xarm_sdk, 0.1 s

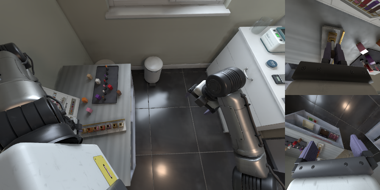R 492 18 382, 0 0 -100, 0 -100 0, 94. L -43 373 101, 0 0 -100, 52 85 0, 12. Base. Camera 198 45 857, 26 30 -92, 76 -65 0
right.set_servo_cartesian([492.5, 18.4, 382.3, 180.0, 0.0, 0.0])
right.set_gripper_position(850)
left.set_servo_cartesian([-43.2, 373.4, 101.1, 179.8, 0.0, 148.5])
left.set_gripper_position(110)
base.move(0.0, 0.0, 0.0)

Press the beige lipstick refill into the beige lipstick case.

right.set_servo_cartesian([492.6, 18.4, 382.4, 180.0, 0.0, 0.0])
left.set_servo_cartesian([-42.5, 372.8, 97.1, 179.8, 0.1, 148.5])
left.set_gripper_position(76)
base.move(0.1, -0.1, 0.0)
